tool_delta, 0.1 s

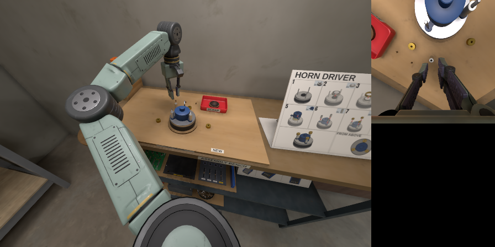R -57 329 546, 1 100 -1, -88 0 -48, 23. Base. Camera 437, 0 70 71, 100 0 0

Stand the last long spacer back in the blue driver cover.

R492496524500499514500 B500500500
